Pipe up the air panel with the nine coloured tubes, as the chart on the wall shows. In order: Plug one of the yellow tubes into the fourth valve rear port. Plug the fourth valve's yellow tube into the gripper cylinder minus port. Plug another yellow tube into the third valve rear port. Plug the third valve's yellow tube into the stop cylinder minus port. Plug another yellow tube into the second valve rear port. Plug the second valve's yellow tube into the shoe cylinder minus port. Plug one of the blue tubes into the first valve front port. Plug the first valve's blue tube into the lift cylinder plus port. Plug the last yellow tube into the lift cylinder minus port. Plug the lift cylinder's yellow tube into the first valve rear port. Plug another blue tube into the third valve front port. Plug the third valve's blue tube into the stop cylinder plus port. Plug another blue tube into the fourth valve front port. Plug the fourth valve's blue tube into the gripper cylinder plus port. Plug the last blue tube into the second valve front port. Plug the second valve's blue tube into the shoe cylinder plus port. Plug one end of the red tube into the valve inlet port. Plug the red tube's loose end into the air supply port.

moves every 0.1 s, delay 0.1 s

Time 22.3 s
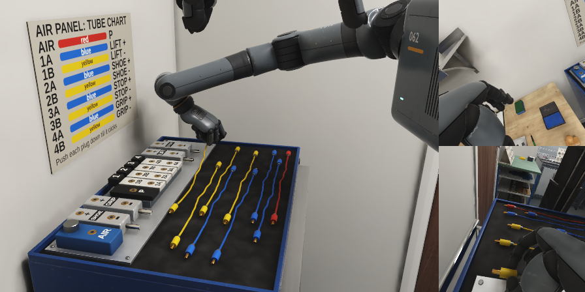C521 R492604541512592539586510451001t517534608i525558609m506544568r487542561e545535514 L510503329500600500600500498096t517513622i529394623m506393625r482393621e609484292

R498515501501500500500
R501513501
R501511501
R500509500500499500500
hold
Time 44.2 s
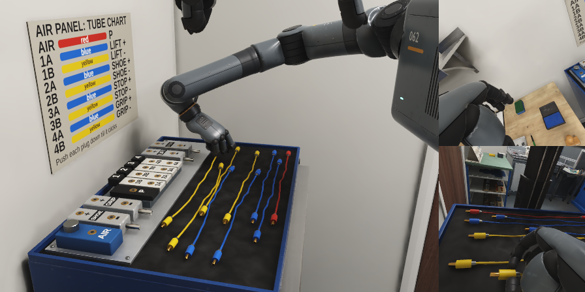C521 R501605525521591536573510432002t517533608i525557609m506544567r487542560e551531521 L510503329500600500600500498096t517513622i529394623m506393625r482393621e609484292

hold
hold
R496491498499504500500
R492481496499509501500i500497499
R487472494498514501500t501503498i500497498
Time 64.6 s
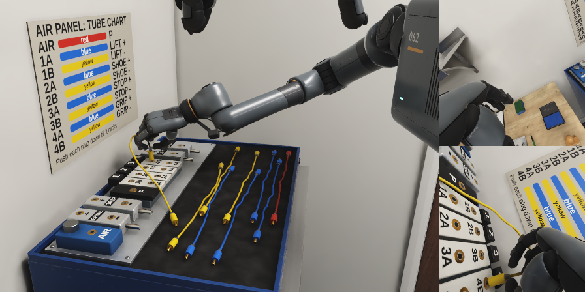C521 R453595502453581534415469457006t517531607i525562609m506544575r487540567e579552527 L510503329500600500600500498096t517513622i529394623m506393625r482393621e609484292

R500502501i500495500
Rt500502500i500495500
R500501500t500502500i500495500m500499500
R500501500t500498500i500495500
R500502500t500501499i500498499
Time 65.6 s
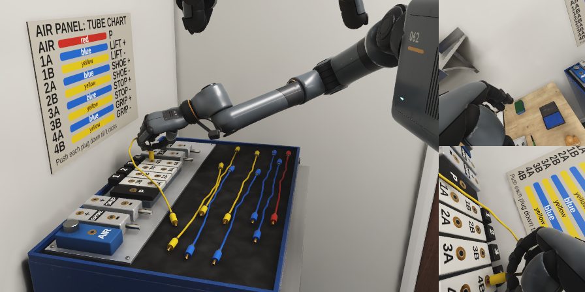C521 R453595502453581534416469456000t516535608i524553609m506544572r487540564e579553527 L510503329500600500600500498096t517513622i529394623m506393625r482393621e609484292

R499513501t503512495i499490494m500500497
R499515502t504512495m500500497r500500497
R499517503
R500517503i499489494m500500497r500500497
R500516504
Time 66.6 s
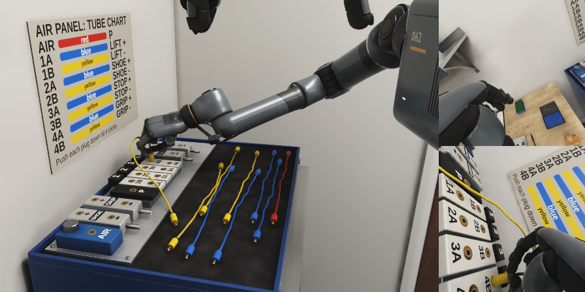C521 R452598502451581534416468456000t513537606i524553607m506544565r487541558e579555525 L511503328500600500600500498096t517513622i529394623m506393625r482393621e610484292

L497500503
R500514504
R500510504
R500506504
R500502503e499494503
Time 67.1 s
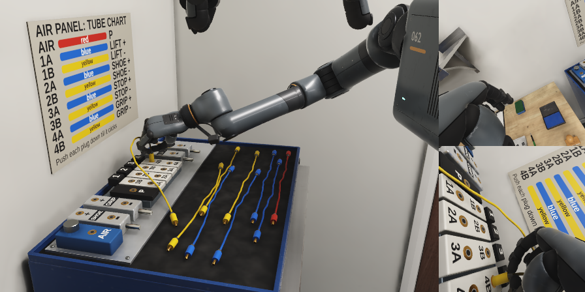C521 R452598502452581534416468456000t513537606i524553607m506545563r487542557e579555525 L510503329500600500600500498096t517513622i529394623m506393625r482393621e610484292

R500499503
R500496502
R500495502t505512494r500501499 L500500501
hold
hold
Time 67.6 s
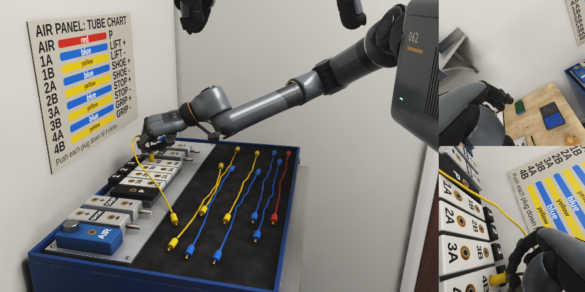C521 R452597502453581534415469456000t514538607i524552608m506545563r487542557e578553527 L510503329500600500600500498096t517513622i529394623m506393625r482393621e610484292

Ri499489493
hold
Rt504512494
Ri499489493
R501499501t504510495i499492494m500499502r500499502
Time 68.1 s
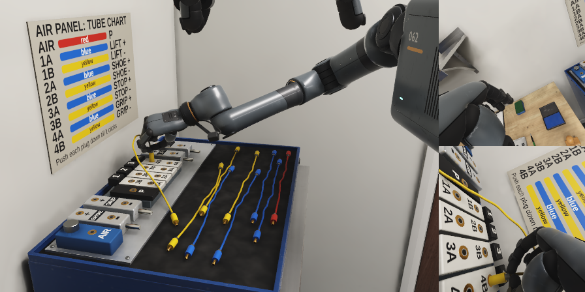C521 R452596503453581534415469456000t515538607i524551609m506545563r486543556e578553527 L509503329500600500600500498096t517513622i529394623m506393625r482393621e610484292

R501500500t503502498i500501498m500499506r500499505
R503499498t503494500i501509500m500499507r500497507
R506496495t503492500i501511500m500498508r500499506
R508491491499501499500t502492501i501511501m500500509r500499506
R510486489497501498500i500505501m500501508
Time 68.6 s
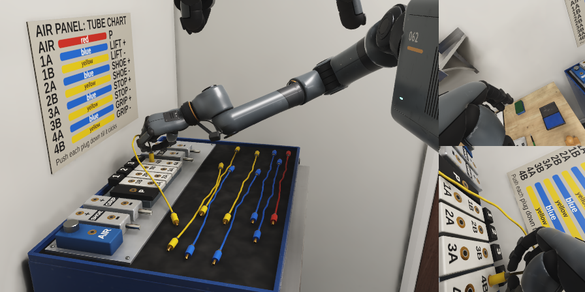C521 R453596502453581534415469456000t517534607i525558608m506543570r487540563e579553527 L509503329500600500600500498096t517513622i529394623m506393625r482393621e610484292

R512480484495502496500t500499500i500501500m500502506
R516474478492504494500i500499500m500501501
R517480467488505492500m500500498
R517492455485506490500
R515501449483506489500
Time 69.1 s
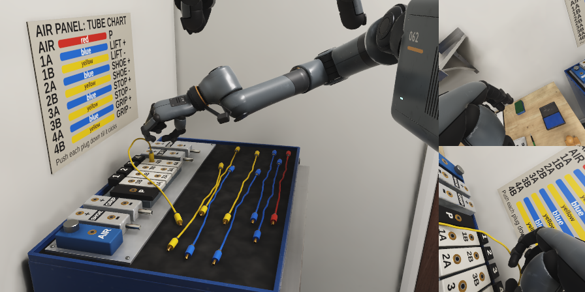C521 R461586490461589525411471466007t517530607i525563609m506544577r487540566e579547530 L510503329500600500600500498096t517513622i529394623m506393625r482393621e610484292

R514505446482507489500e485518486
R515507446483507490500e486521483
R515508447482507491500e489524480
R514510451482506493500
R512514456484506494500
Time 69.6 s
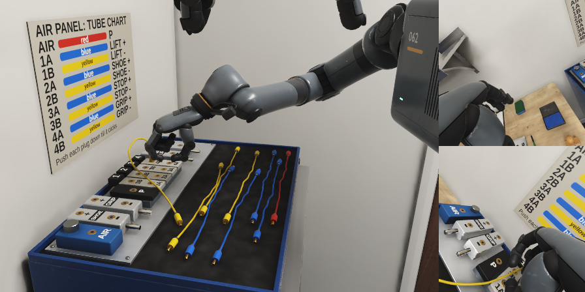C521 R469589462479598500403479485007t518530607i525563609m506544575r487540566e572558521 L509503329500600500600500498096t517513622i529394623m506393625r482393621e610484292

R509521469486505495500
R504530485489504496500
R501532496492503497500
R500527500495502499500
R500516501497501500500
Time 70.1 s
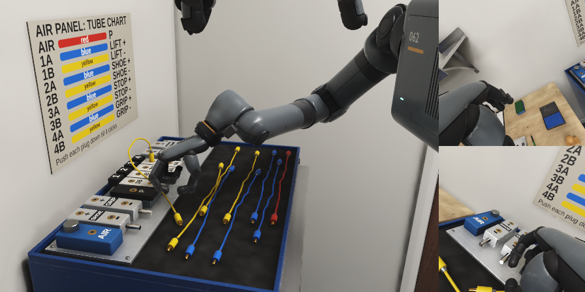C521 R473602444488596475401487500007t518530607i525563609m506544575r487540566e575569513 L510503329500600500600500498096t517513622i529394623m506393625r482393621e610484292

R501506500
hold
R500500500
hold
hold
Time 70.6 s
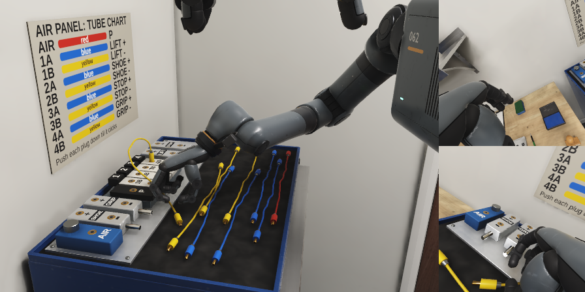C521 R474607444488595473401487501007t518530607i525562609m506544575r487540566e576571512 L510503329500600500600500498096t517513622i529394623m506393625r482393621e610484292

R501503496501498498500
R503506492502496496500
R503508490502494495500
R504510489502494494500
R502509492501496496500
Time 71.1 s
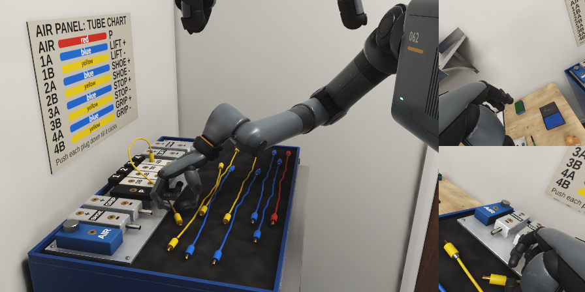C521 R475610441495597475400494494007t518530607i525563609m506544575r487540566e573570511 L510503329500600500600500498096t517513622i529394623m506393625r482393621e610484292

R502508496501498498500
R501507499
R500507500
R500505500
hold
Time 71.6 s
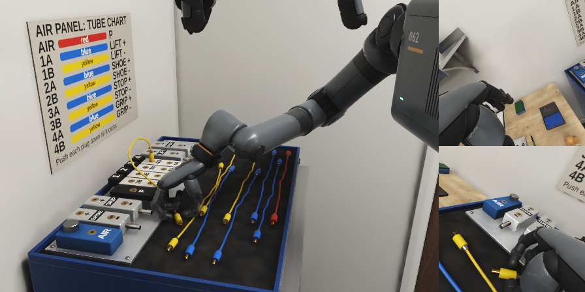C521 R476614440499597476400497491007t518530607i525563609m506544575r487540566e572570510 L510503329500600500600500498096t517513622i529394623m506393625r482393621e610484292

hold
hold
Rt500502500i500497500
Rt500504500i500495500
hold
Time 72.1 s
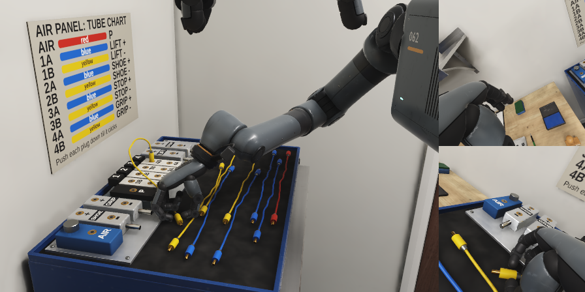C521 R476614440499597476400497491006t517531607i525561609m506544575r487540566e572570510 L510503329500600500600500498096t517513622i529394623m506393625r482393621e610484292

Ri500495500
Rt500499500i500499500
Rt500502499i500497499m500500498r500500499
Rt501504498i500496497m500500497r500500497
Ri500496498
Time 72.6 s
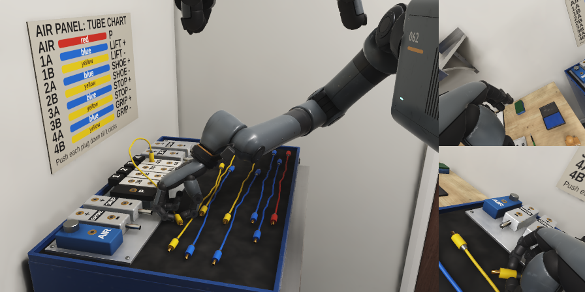C521 R476614440499597476400497491002t517532608i525557609m506544574r487541566e572570510 L510503329500600500600500498096t517513622i529394623m506393625r482393621e610484292

Ri500496498m500500497r500500497
Rm500500497r500500497
Rm500500497
Rm500500497r500500497
hold
R500497500m500500497r500501498
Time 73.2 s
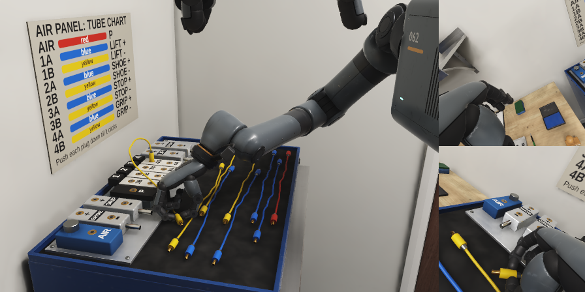C521 R476614440499597476400497491001t517533607i525557608m506544569r487541561e572570510 L510503329500600500600500498096t517513622i529394623m506393625r482393621e610484292

R500494500
R500492500
R500491500m500500498r500501499e497495504
R500488501
R500485501
